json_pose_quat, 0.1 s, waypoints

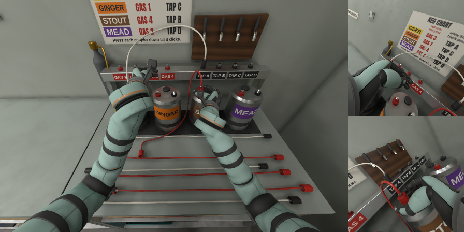R 671 -126 225, 87 46 -16, 47 -88 -1, 36, tips 13 15 105, 17 64 106, 3 64 105. L 626 47 326, 78 -57 -27, -60 -80 -4, 0, tips 12 -52 98, 17 -37 102, 4 -34 100. Base. Head 0 32. Camera 216 -20 531, 70 1 -71, 0 -100 -1
{"right": {"position": [0.671, -0.126, 0.225], "rotation": [0.159, -0.740, -0.181, -0.628], "gripper": 0.036, "thumb": [0.013, 0.015, 0.105], "index": [0.017, 0.064, 0.106], "middle": [0.003, 0.064, 0.105]}, "left": {"position": [0.626, 0.047, 0.326], "rotation": [0.176, 0.752, -0.262, 0.579], "gripper": 0.000, "thumb": [0.012, -0.052, 0.098], "index": [0.017, -0.037, 0.102], "middle": [0.004, -0.034, 0.100]}, "base": [0.000, 0.000, 0.000], "head": [-0.001, 0.557]}

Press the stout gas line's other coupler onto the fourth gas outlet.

{"right": {"position": [0.663, -0.129, 0.229], "rotation": [0.159, -0.741, -0.178, -0.627], "gripper": 0.034, "thumb": [0.013, 0.014, 0.105], "index": [0.017, 0.063, 0.106], "middle": [0.003, 0.063, 0.105]}, "left": {"position": [0.621, 0.050, 0.321], "rotation": [0.175, 0.746, -0.286, 0.575], "thumb": [0.014, -0.037, 0.101], "index": [0.018, -0.046, 0.103], "middle": [0.003, -0.051, 0.104]}, "head": [-0.001, 0.562]}
